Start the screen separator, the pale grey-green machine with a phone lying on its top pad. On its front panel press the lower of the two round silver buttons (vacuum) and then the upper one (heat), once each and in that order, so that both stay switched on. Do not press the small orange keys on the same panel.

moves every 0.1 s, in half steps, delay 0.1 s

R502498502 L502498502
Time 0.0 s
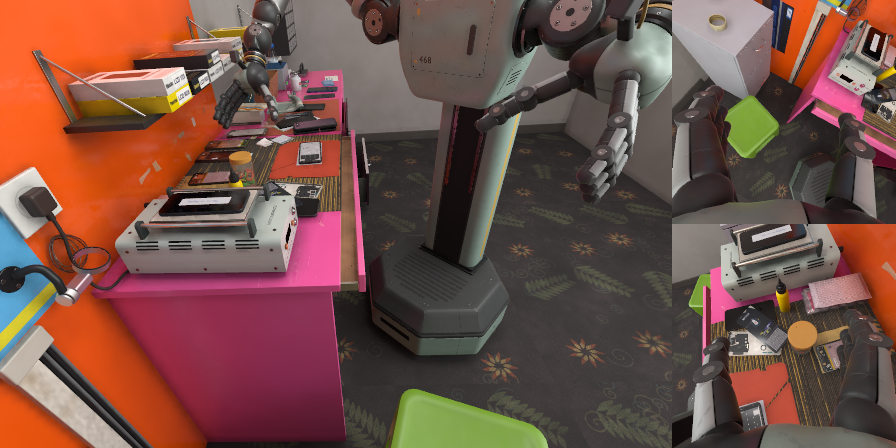C536 R437566465490566426402507519126t500425645i523574647m500574647r477574647e477472571 L553538341429566477460490591126t500576645i523426647m500426647r477426647e675498384

Lt500492504i500504502m500504502r500504502
Lt500462511i500514506m500514506r500514506
Lt500428507i500537510m500537510r500537510
Lt500403490i500558508m500558508r500558508
Lt500411476i500547504m500547504r500547504
Li500529500m500529500r500529500
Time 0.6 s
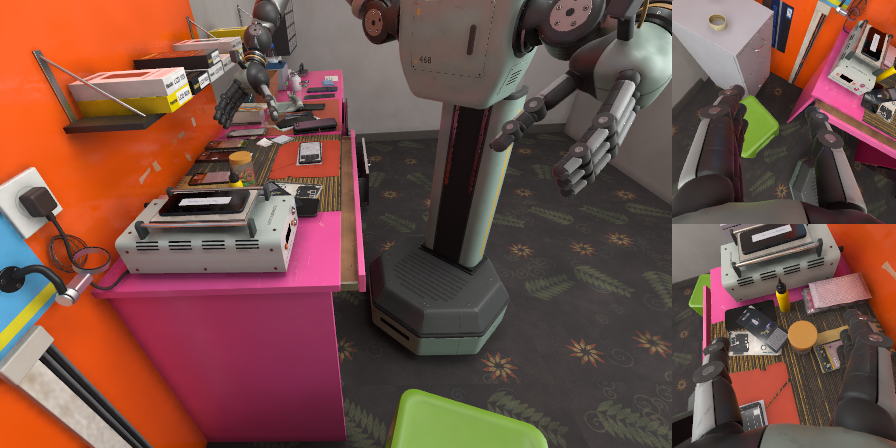C536 R437566465490566426402507519126t500425645i523574647m500574647r477574647e477472571 L553538341429566477460490591024t500507654i523465657m500465657r477465657e675498384

Lt500474485i500511499m500511499r500511499
Lt500490494i500509498m500517498r500509498
Lt500496497i500511490m500526489r500511490
Lt500508500i500510473m500525473r500510473
Lt500515501i500504459m500518455r500504459
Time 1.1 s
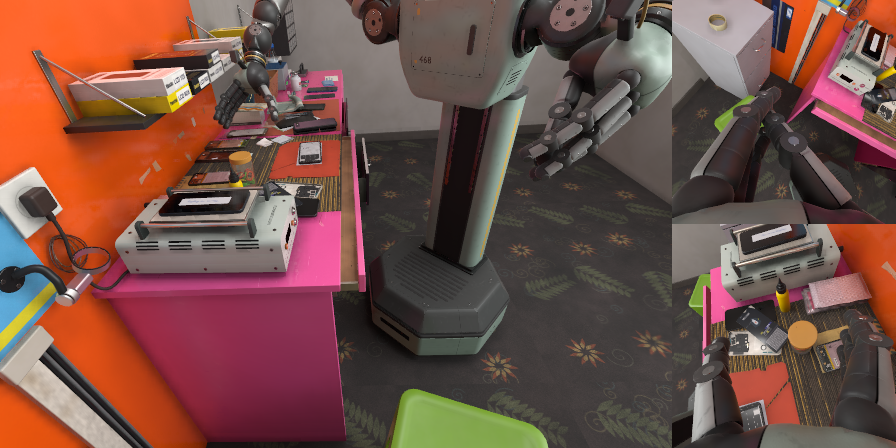C536 R437566465490566426402507519126t500425645i523574647m500574647r477574647e477472571 L553538341429566477460490591000t500482645i523494651m500474656r477494651e675498384

Lt500517501i500493463m500515456r500493463
Lt500517504m500521463
Lt500507500m500505485
Lt500505500i500496497m500500496r500496497
Lm500498498
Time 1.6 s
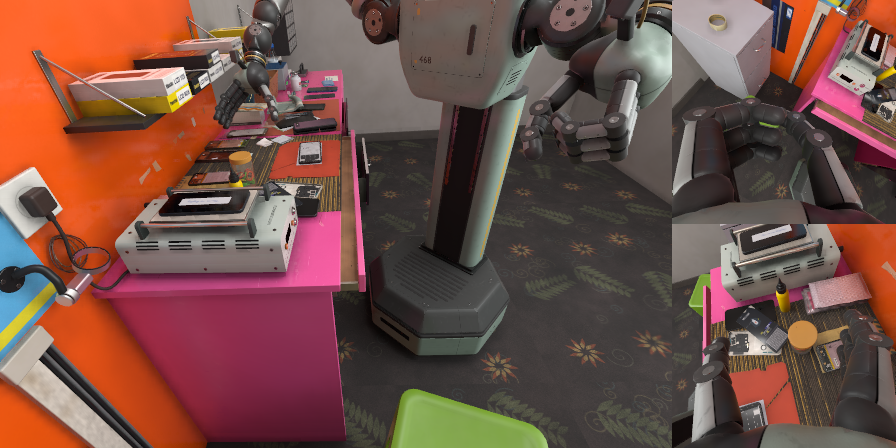C536 R437566465490566426402507519126t500425645i523574647m500574647r477574647e477472571 L553538341429566477460490591000t500497645i523490609m500490610r477490609e675498384

Le497518490
Le497544480
Le492564472
Le486566471
Le484556475
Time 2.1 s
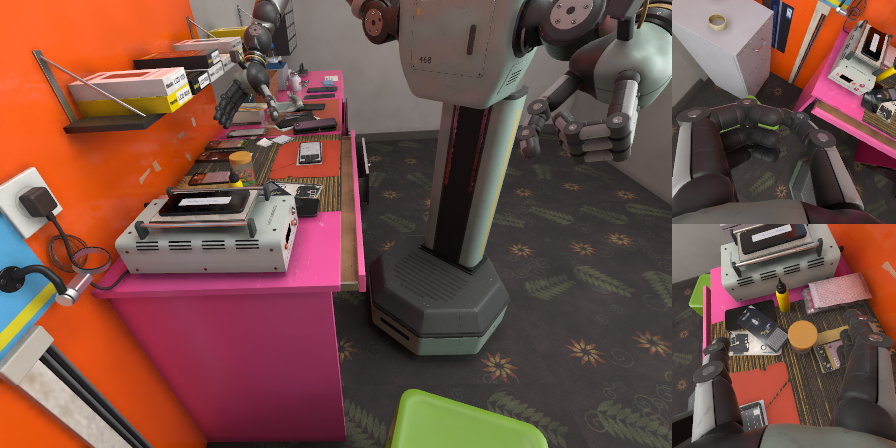C536 R437566465490566426402507519126t500425645i523574647m500574647r477574647e477472571 L553538341428566477460489591000t500500645i523489608m500489608r477489608e674509379

Le487542481
L502500504e489532485
Le491520488
hold
hold
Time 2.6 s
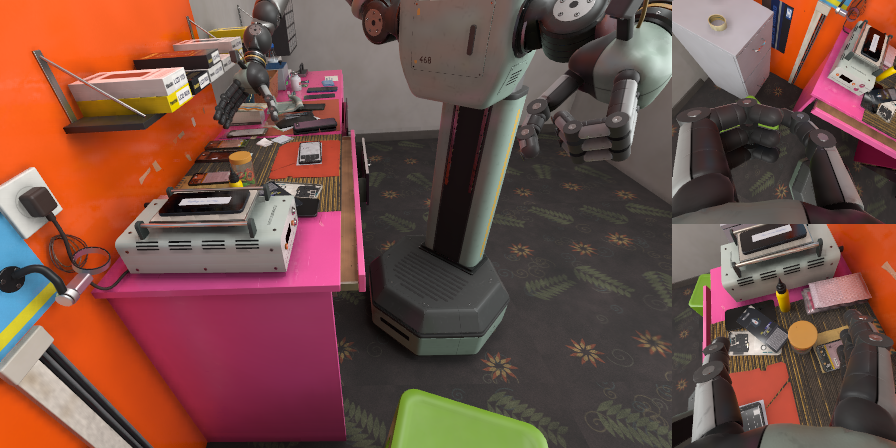C536 R437566465490566426402507519126t500425645i523574647m500574647r477574647e477472571 L553538341429566477460489591000t500500645i523489608m500489608r477489608e672516376

Le496508494
hold
hold
hold
hold
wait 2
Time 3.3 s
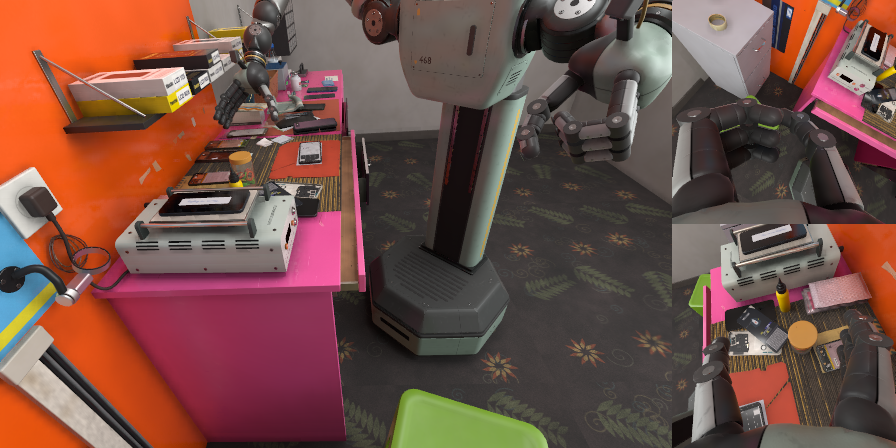C536 R437566465490566426402507519126t500425645i523574647m500574647r477574647e477472571 L553539341429566477460489591000t500500645i523489608m500489608r477489608e671517376

hold
hold
Le496508494
hold
hold
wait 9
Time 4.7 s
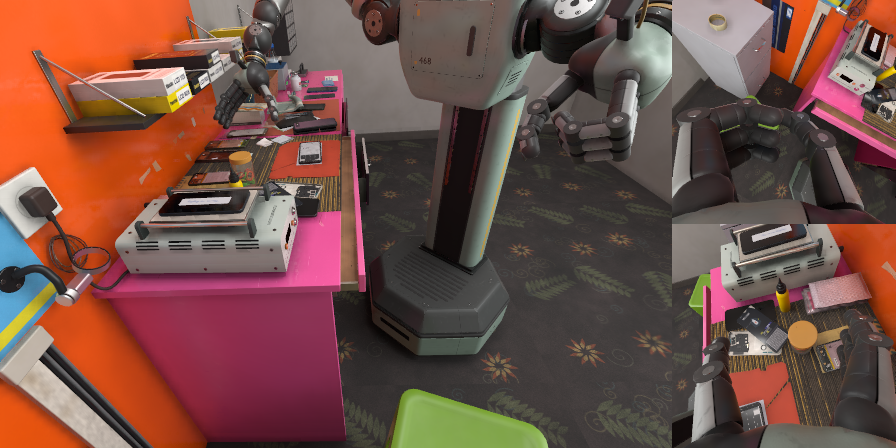C536 R437566465490566426402507519126t500425645i523574647m500574647r477574647e477472571 L553538341429566477460489591000t500500645i523489608m500489608r477489608e671517376

L489510517498502500500
L476522533498506500500e489506491
Re496498498 L465534546498508498500e487496489
L455542555498508498500e477504483
Re500502500 L438558574496510498500e469486478
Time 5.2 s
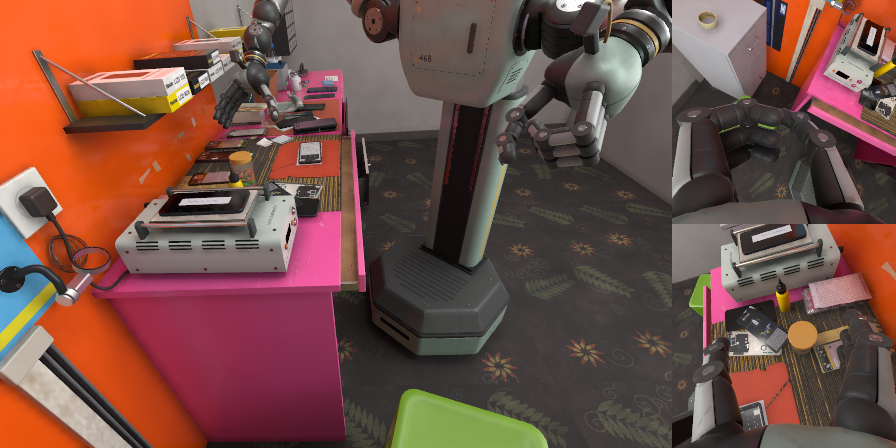C536 R437566465490566426402507519126t500425645i523574647m500574647r477574647e476472571 L548543347428566478463490593000t500500645i523489608m500489608r477489608e669518374

L425572591496514498500e456478471
L410584606494516496500e439460460
L401596618494518496500e421450453
L397602622492518494500e405444446
L401604620492518494500
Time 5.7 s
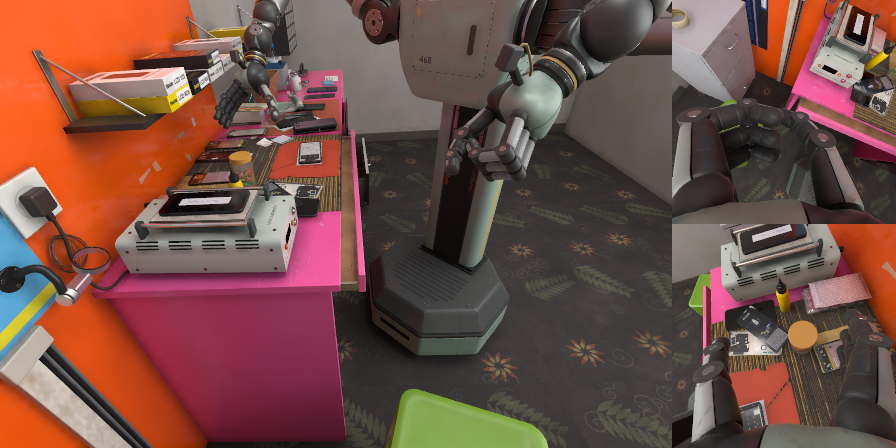C536 R437566465490566426402507519126t500425645i523574647m500574647r477574647e477472571 L532556363426566484472492596000t500500645i523489608m500489608r477489608e659516367

L412596605492516494500
L432568572496512496500
R502498502 L439558558498510500500
L437556556498510500500
L435556554498510498500e393506482
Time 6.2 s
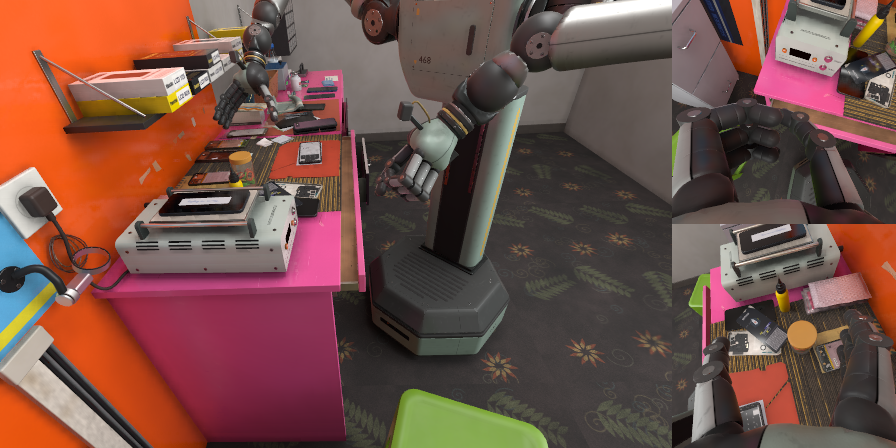C536 R437566465490566426402507519126t500425645i523574647m500574647r477574647e477472571 L511576384427568490483497599000t500500645i523489608m500489608r477489608e629512356

L431558552498512498500e393502490
L429558546498512500500e396514496
L428558542498510500500
R504496500 L432552534498508500500
R504498500 L437546526498508500500
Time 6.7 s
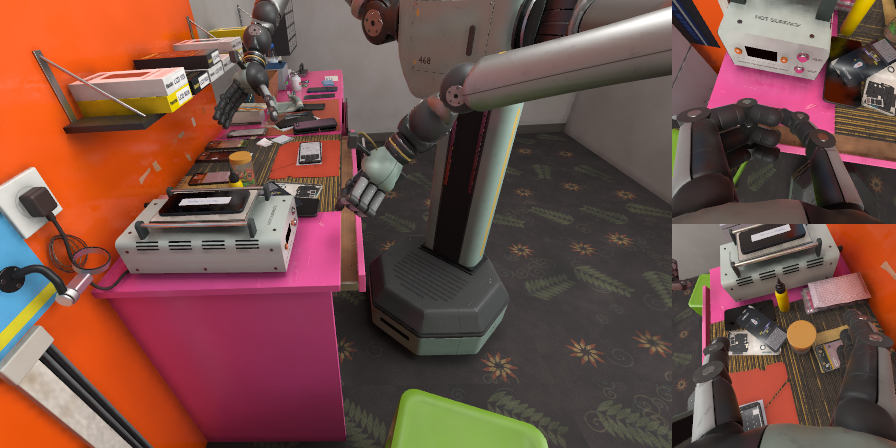C536 R436566465490566426402507519126t500425645i523574647m500574647r477574647e477472571 L491593396428569495493499600000t500500645i523489608m500489608r477489608e601516356

L447536517
L459528512
L470518506
L480512503
L492506500
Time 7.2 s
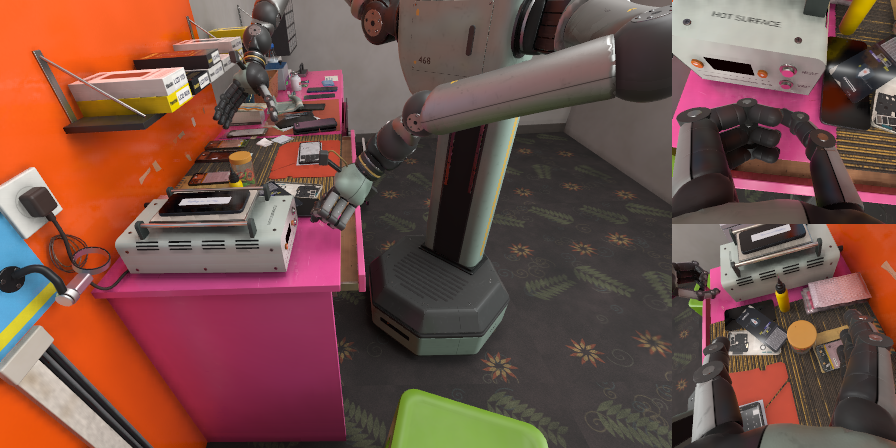C536 R436566465490566426402507519126t500425645i523574647m500574647r477574647e477472571 L480600399427569496495500600000t500500645i523489608m500489608r477489608e589521358

L500500500
hold
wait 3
L504496500
hold
L504498500
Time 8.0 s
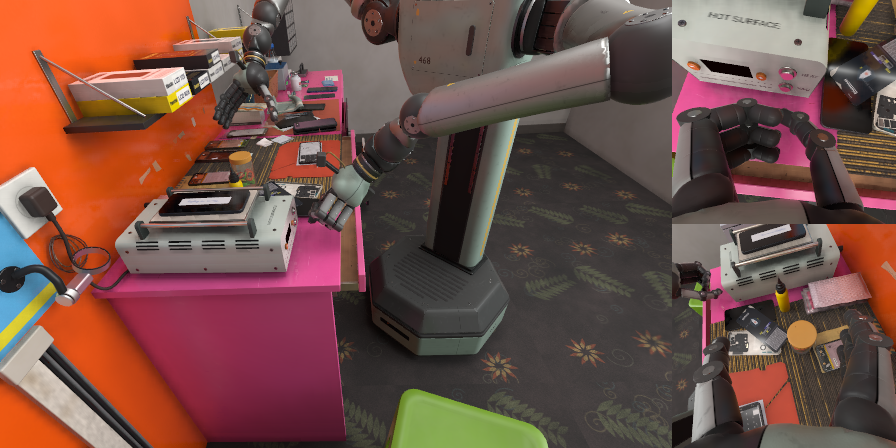C536 R436566465490566426402507519126t500425645i523574647m500574647r477574647e477472571 L480600399427568496495500600000t500500645i523489608m500489608r477489608e589521358

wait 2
L502498500
L498498500
L494498500
L492500500
L492500500
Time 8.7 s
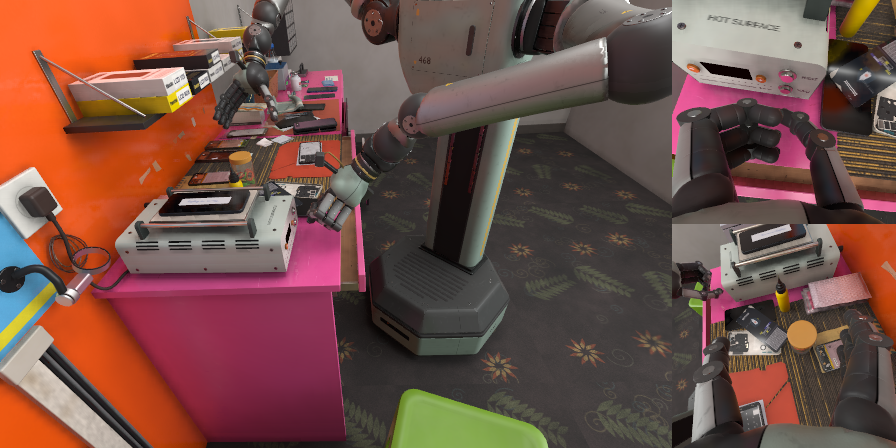C536 R436566465490566426402507519126t500425645i523574647m500574647r477574647e477472571 L478600399427569496495500600000t500500645i523489608m500489608r477489608e588522359

L492500500
L494500502
L494500500
L492500500
L492500500
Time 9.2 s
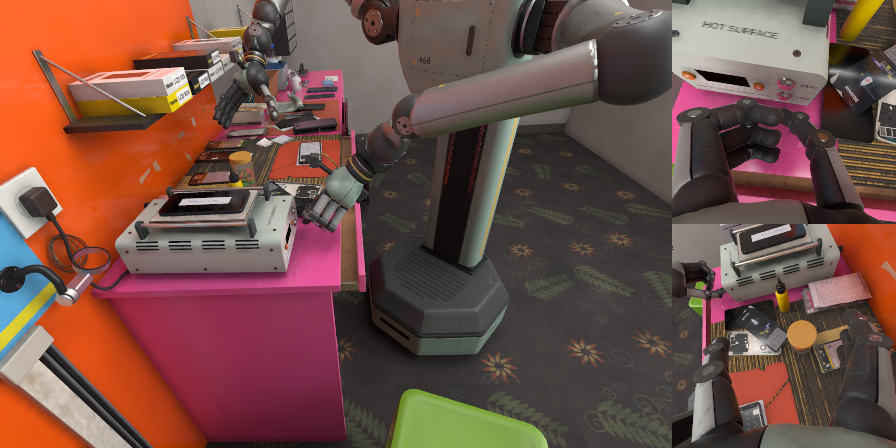C536 R436566465490566426402507519126t500425645i523574647m500574647r477574647e477472571 L475601399427568496495500600000t500500645i523489608m500489608r477489608e586522359

L492500500
L494498500
L494498500
L494498500
L494498500
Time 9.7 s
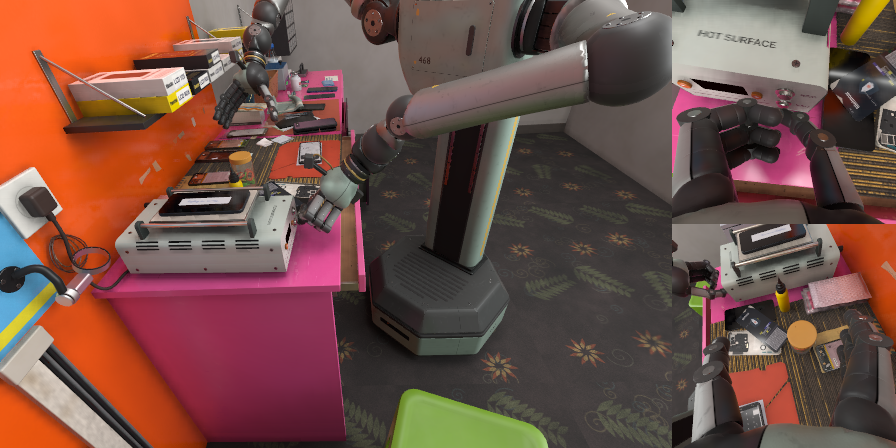C536 R436566465490566426402507519126t500425645i523574647m500574647r477574647e477472571 L473601399427569496495500600000t500500645i523489608m500489608r477489608e584522360

L494498500
L494498500
L502498500
hold
L502498498t500501501
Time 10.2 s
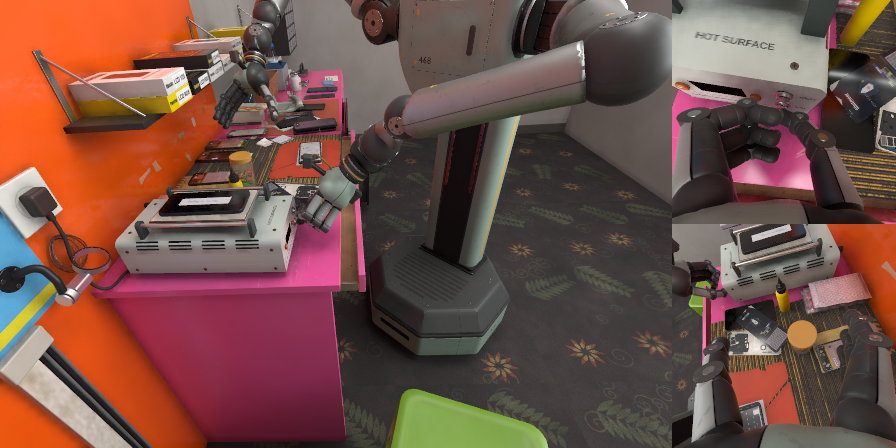C536 R436566465490566426402507519126t500425645i523574647m500574647r477574647e477472571 L473601399427569496495500600000t500499644i523489608m500489608r477489608e583522360

hold
L502498500t500501502
hold
L506498500
L518498499t500502501
L524490499
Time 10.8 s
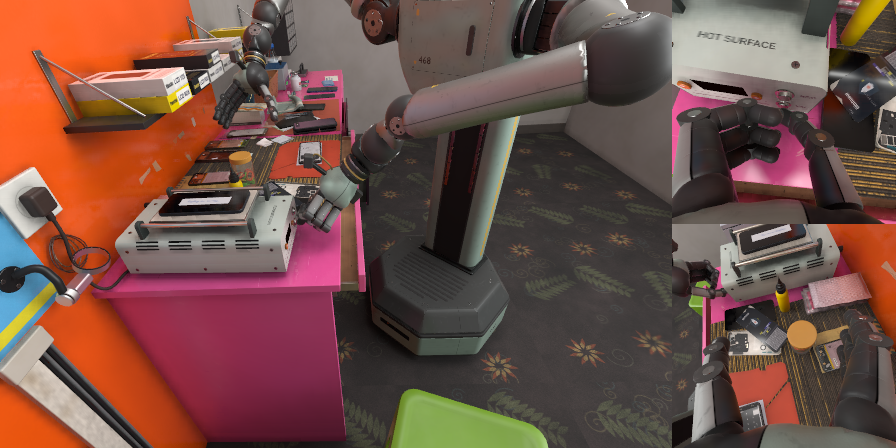C536 R436566465491566426402507519126t500425645i523574647m500574647r477574647e477472571 L474601399427568496495500600000t500500646i523489608m500489608r477489608e585522360

L520478499t500501500
L510468501t500500499
L500466500
L494472500
L498486500
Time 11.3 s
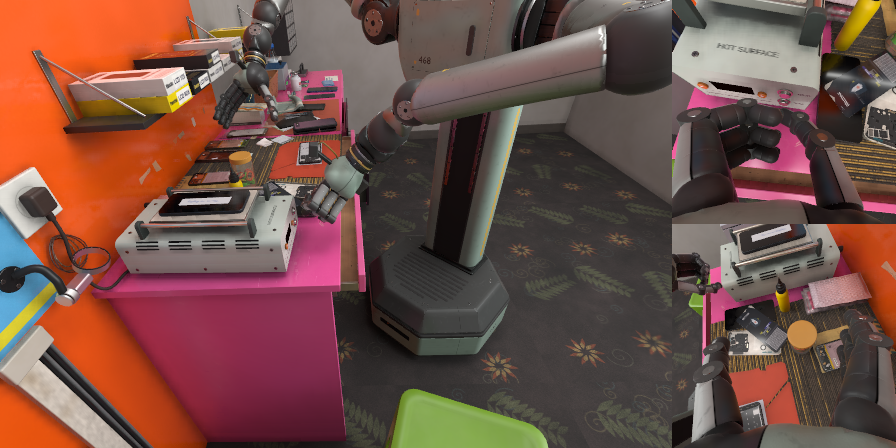C536 R436566465491566426402507519126t500425645i523574647m500574647r477574647e477472571 L476594399427568497495500600000t500500645i523489608m500489608r477489608e587518359

hold
hold
L500498500
L496498500
L492498500
L492498500
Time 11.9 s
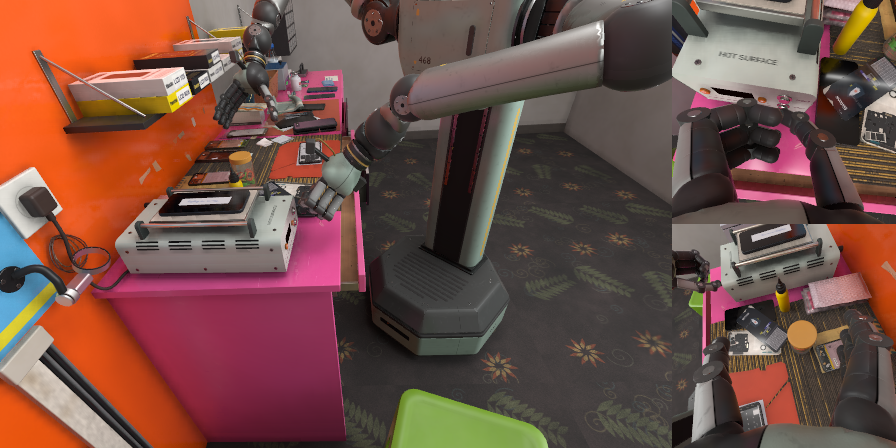C536 R436566465491566426402507519126t500425645i523574647m500574647r477574647e477472571 L474593399427569496495500600000t500500645i523489608m500489608r477489608e586518360

L492498500
L494498500
L496498502
L494498500
L494498500
